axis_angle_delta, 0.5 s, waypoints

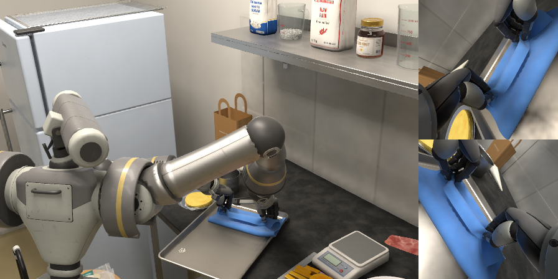R 506 -456 31, 3 -9 -100, 100 1 3, 0, tips 13 40 102, 14 52 106, 2 45 104, -11 42 102, -23 43 92. L 550 -316 30, 7 5 -100, -78 63 -2, 0, tips 13 -39 101, 14 -51 105, 3 -47 104, -11 -43 103, -23 -45 92. Camera -757 -597 886, 89 22 -41, 21 -98 -5

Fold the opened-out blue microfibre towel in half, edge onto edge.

right position: 0.6 0.0 0.1; rotation: -0.35 -0.94 -0.03 2.1; gripper: 0.6; thumb: 0.0 -1.0 0.3; index: 0.4 -0.4 -0.1; middle: 0.2 0.3 0.1; ring: 0.0 0.7 0.0; little: 0.0 0.6 0.0
left position: 0.2 -0.2 0.0; rotation: -0.36 -0.89 -0.30 1.7; gripper: 1.0; thumb: 0.0 1.1 0.3; index: 0.4 0.1 0.0; middle: 0.0 -0.4 0.1; ring: 0.0 -0.8 0.0; little: -0.1 -0.6 0.0
